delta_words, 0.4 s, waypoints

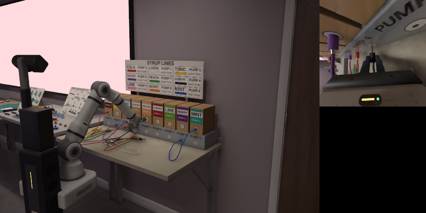R -216 595 2027, -17 56 81, 53 75 -41, 16. Base. Camera 639, 0 20 98, 100 0 0

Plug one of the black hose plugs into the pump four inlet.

R right 6 up 1 away 9 tipaway 0 close 16 B500500500
